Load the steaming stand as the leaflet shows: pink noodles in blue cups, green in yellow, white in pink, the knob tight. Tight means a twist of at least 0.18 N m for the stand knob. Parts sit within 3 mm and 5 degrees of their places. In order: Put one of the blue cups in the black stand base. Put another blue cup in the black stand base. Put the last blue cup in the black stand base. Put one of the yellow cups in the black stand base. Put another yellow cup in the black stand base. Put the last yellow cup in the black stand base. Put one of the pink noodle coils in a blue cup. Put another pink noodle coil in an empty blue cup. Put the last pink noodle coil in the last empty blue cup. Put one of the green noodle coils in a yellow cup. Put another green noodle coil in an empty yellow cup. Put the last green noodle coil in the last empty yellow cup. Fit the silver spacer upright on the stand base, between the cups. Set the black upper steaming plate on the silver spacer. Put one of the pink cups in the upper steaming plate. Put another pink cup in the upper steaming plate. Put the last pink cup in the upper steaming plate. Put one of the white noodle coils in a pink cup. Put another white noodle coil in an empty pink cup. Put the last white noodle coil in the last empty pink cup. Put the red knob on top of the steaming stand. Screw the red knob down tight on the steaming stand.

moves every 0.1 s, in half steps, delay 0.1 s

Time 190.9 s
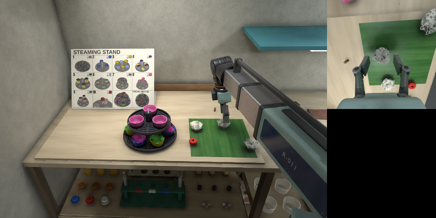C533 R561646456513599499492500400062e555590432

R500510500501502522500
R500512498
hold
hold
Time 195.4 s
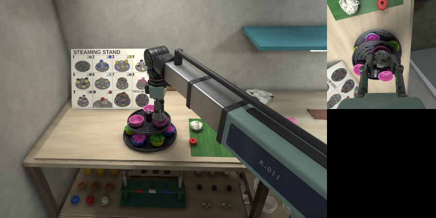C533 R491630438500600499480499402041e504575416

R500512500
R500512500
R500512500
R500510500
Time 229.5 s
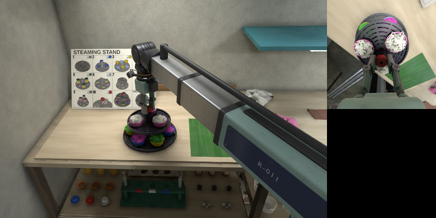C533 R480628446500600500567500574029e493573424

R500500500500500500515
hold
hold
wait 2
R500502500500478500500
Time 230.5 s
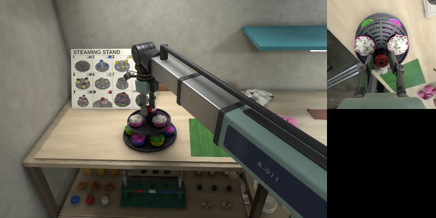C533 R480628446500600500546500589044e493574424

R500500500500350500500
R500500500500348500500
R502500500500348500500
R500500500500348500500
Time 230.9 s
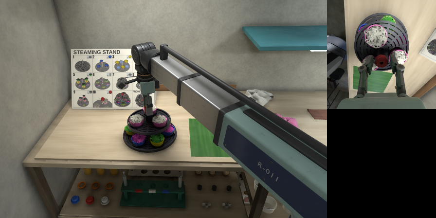C533 R480628446500600500465499594044e493574424

R500500500500348500500
R500500500500346500500
R500500500500346500500
R500500500500346500500
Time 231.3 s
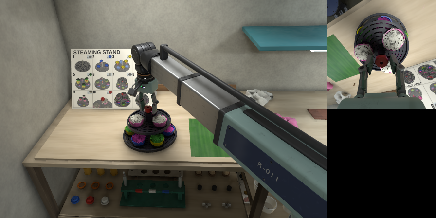C533 R480628446499600500405499532044e493574424

R500500500500348500500
R500500500500348500500
R500500500500348500500
R500498500500348500500
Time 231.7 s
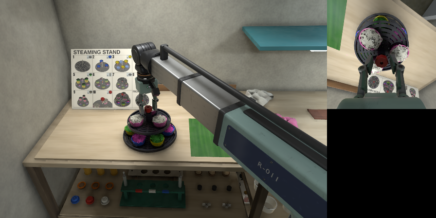C533 R480628446499600500416499446044e493574424

R500498500500348500500
R498498500500348500500
R498500500500348500500
R498500500500346500500
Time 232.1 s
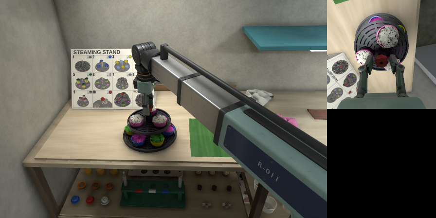C533 R480628445500600499489499401044e493573424

R500500500500346500500
R500500500500348500500
R500500500500348500500
R500500500500358500500
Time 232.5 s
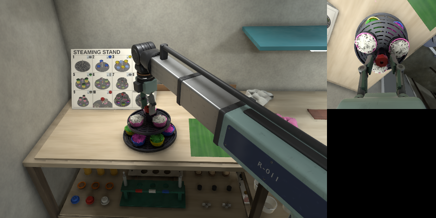C533 R480628445500600499570499429044e493573424

R500500500500372500471
R500498500500408500500
R500498500500448500500
hold
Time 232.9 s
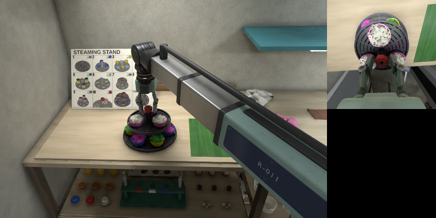C533 R480628445501600500600499496044e493573424

hold
hold
hold
R500502500500520500500
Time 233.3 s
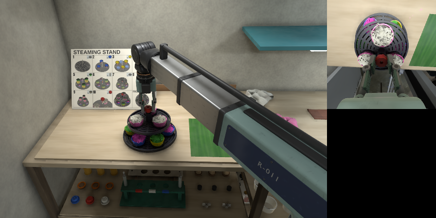C533 R480628445501600500600499505029e493573424

R500502500500552500500
R500502500500592500500
R500502502500622500500
R500502502500640500500
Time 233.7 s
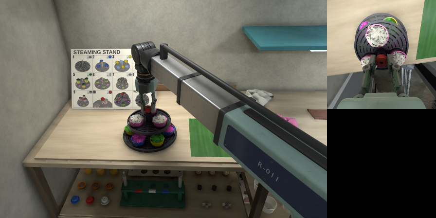C533 R480628445501600500596499472029e493573424

R498502500500648500500
R498502500500652500500
R498502500500654500500
R500502500500654500500
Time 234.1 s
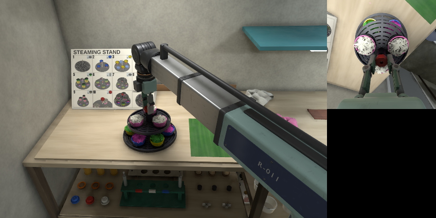C533 R480628445500600499542499409029e493573424

R500502500500652500500
R500502500500652500500
R500502500500652500500
R500502500500654500500
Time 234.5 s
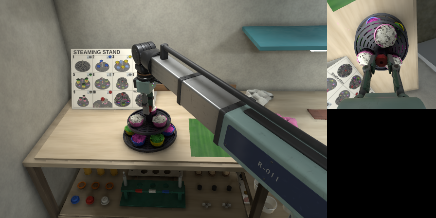C533 R480628445499600499456499410029e493573424

R500504500500654500500
R500504500500652500500
R500504500500652500500
R500502500500652500500
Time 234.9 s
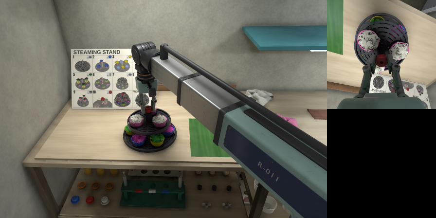C533 R480628446499600500402499478029e493573424

R500502500500654500500
R500502500500654500500
R500502500500652500500
R500502500500652500500
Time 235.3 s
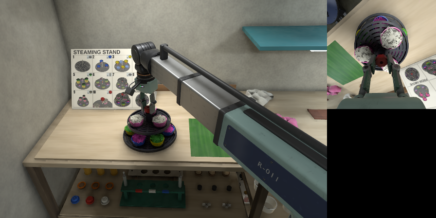C533 R480628446499600501422499562029e493573424

R500502500500652500500
R500502500500654500500
R500502500500652500500
R500502500500642500500
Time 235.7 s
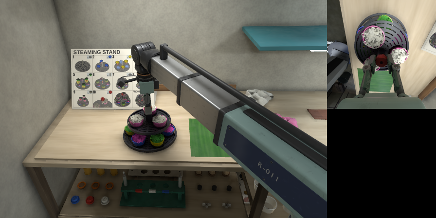C533 R480628446500600501499499600029e493573424

R502502500500626500500
R502502500500592500500
R502502500500554500500
hold
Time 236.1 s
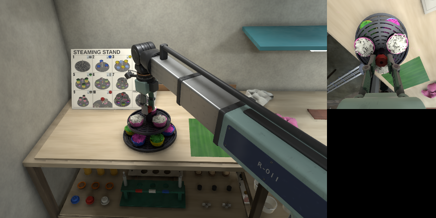C533 R480628446500600501562499578029e493573424

hold
hold
hold
R500502500500500500515
hold
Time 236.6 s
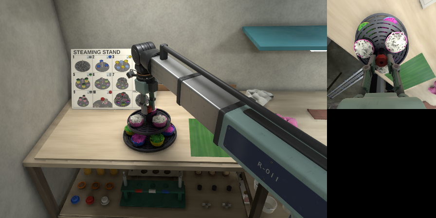C533 R480628446501600501567499574029e493573424

hold
hold
R500500500500490500500
R500500500500462500500
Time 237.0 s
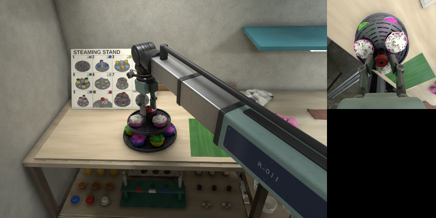C533 R480628446501600500567499574044e493574424

R500500500500428500500
R500500500500392500500
R500500500500368500500
R500500500500354500500
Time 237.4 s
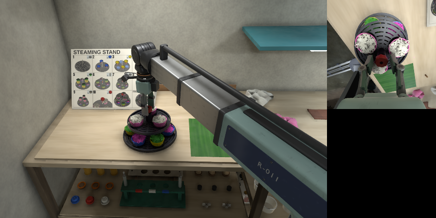C533 R480628446500600501529499596044e493574424

R500500500500348500500
R500500500500348500500
R500500500500348500500
R500500500500348500500
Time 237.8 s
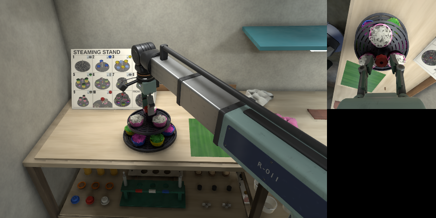C533 R480628446500600501445499583044e493574424

R500500500500346500500
R500500500500346500500
R500500500500348500500
R500500500500348500500
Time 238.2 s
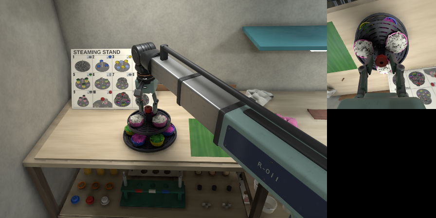C533 R480628446499600500400499509044e493574424

R500500500500348500500
R500500500500348500500
R500500500500348498500
R500500500500348498500
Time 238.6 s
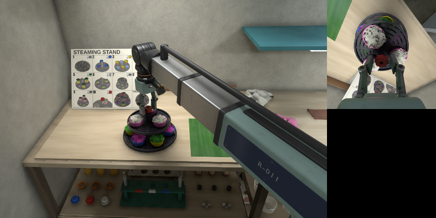C533 R480628445499600500430499429044e493574424

R500500500500346500500
R500500500500346500500
R500500500500346500500
R500500500500348500500
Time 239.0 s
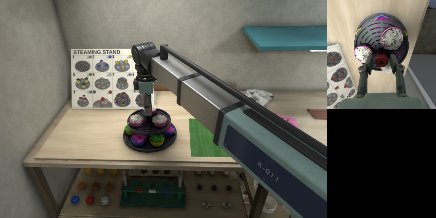C533 R480628445500600499512499401044e493574424

R500500498500348500500
R500500500500348500500
R500500500500352500500
R500500500500366500500
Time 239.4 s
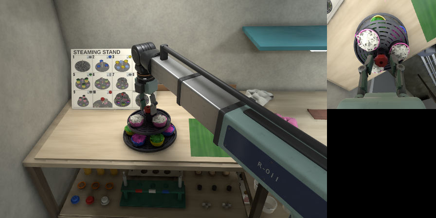C533 R480628445501600500584499446044e493574424

R500500500500388500470
R500500500500428500500
R500500500500464500500
hold
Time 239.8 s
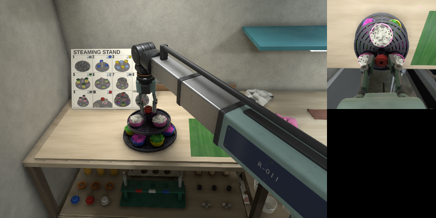C533 R480628445501600500600499503029e493574424

hold
hold
R500500500500508500500
R500500500500536500500
R500500500500572500500
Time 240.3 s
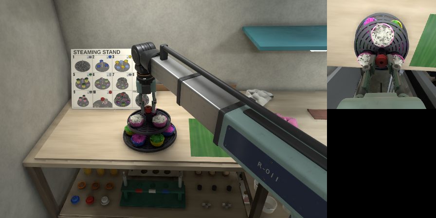C533 R480628445501600500600499505029e493574424

R500500500500608500500
R500500502500632500500
R500500502500646500500
R500500502500652500500
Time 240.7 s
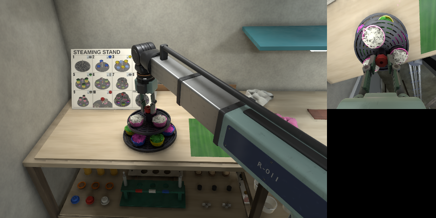C533 R480628445501600500589499454029e493574424

R500502502500652500500
R500502500500652500500
R500502500500652500500
R500502500500654500500
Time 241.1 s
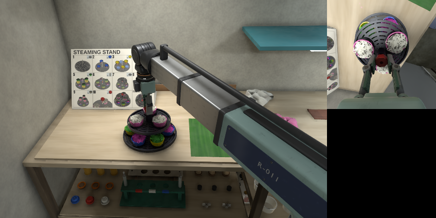C533 R480628445500600499521499402029e493574424

R500502500500654500500
R500502500500652500500
R500502500500652500500
R500502500500652500500
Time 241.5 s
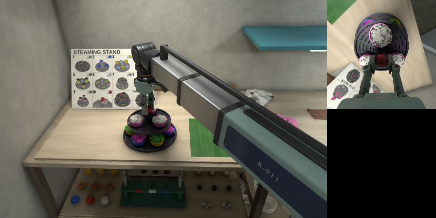C533 R480628446499600499437499423029e493574424

R500502500500654500500
R500502500500654500500
R500502500500652500500
R500502500500652500500
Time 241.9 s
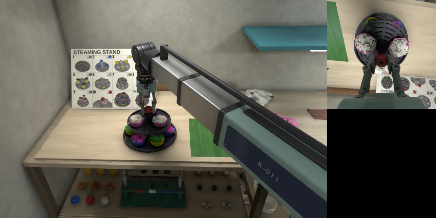C533 R480629446499600500400499501029e493574424

R500502500500652500500
R500502500500654500500
R500502500500654500500
R500502500500654500500
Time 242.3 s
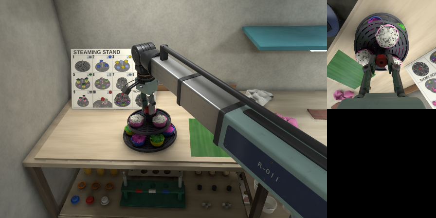C533 R480629446500600501437499578029e493574424

R500502500500652500500
R500500500500648500500
R500502500500634500500
R500502500500612500500
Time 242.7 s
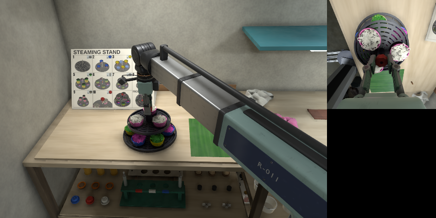C533 R480629446500600501521499598029e493574424

R500500500500572500500
R500500500500536500500
hold
hold
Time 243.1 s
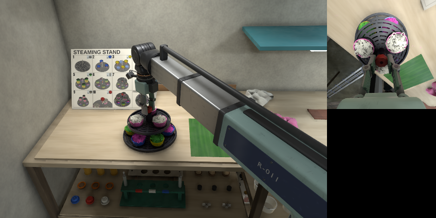C533 R480629445501600501565499576029e493574424

hold
R500500500500500500515
hold
hold
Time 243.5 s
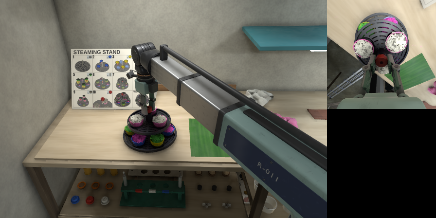C533 R480629445501600501566499575034e493574424

hold
hold
R500500500500480500500
R500502500500448500500
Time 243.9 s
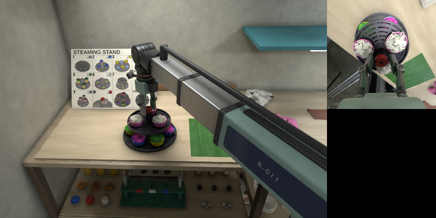C533 R480629445501600501566499575044e493574424

R500502500500408500500
R500502500500378500500
R500500500500360500500
R500500500498352500500
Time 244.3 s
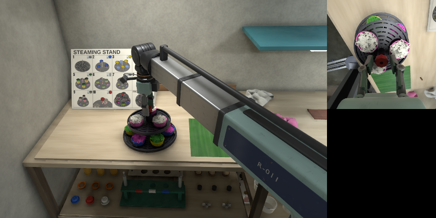C533 R480629446500600501519499598044e493574424

R500500500498348500500
R500500500498346500500
R500500500500346500500
R498500500500348500500
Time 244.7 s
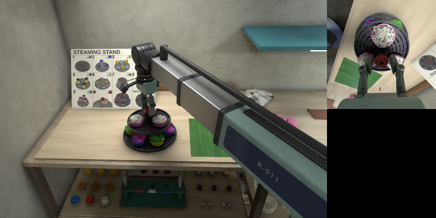C533 R480629446500600500436500577044e493574424

R498500500500348500500
R498500502500348500500
R500500500500348500500
R500500500500348500500
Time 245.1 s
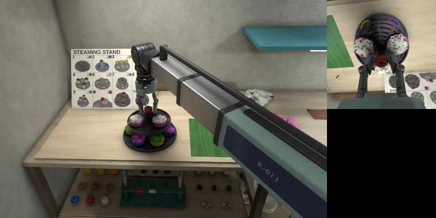C533 R480629446500600500400500499044e493574424

R500500500500348500500
R500500500500346500500
R500500500500346500500
R500500500500346500500
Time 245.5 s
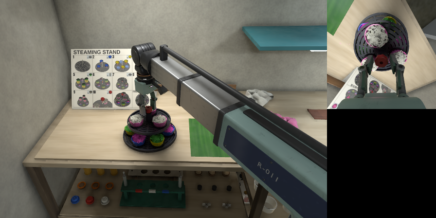C533 R480629446500600500438500421044e493574424

R500500500500348500500
R502500500500348500500
R502500500500348500500
R500500500500348500500
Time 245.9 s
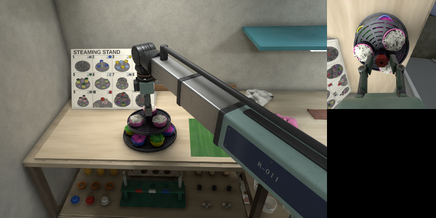C533 R480629445500600499522499403044e493574424

R500500500500348500500
R500500500500348500500
R500500500500358500500
R500500500500372500470
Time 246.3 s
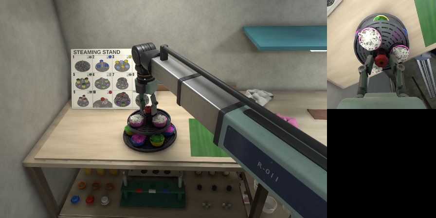C533 R480629445500600500590499456044e493574424

R500500500500408500500
R500500500500446500500
hold
hold
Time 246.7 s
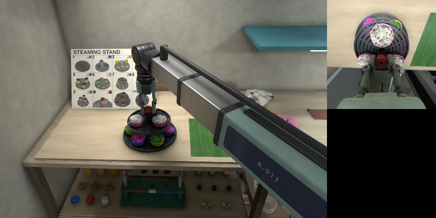C533 R480629445501600500600499505030e493574424

R500500500500520500500
R500500500500554500500
R500502500500594500500
R500502500500624500500
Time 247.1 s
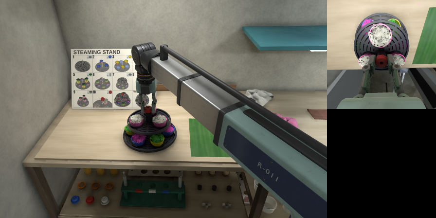C533 R480629445501600500599499489030e493574424

R500502500500640500500
R500502500500648500500
R500502500500652500500
R500502500500654500500
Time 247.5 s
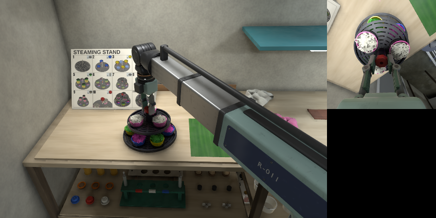C533 R480629445500600500561499421030e493574424

R500500500500654500500
R500500500500652500500
R500500500500652500500
R500500500500652500500
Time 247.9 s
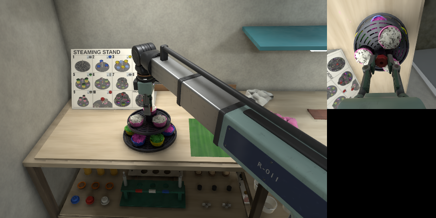C533 R480629445500600500476499403030e493574424

R500500500500654500500
R500500500500654500500
R500500500500654500500
R500500500500652500500
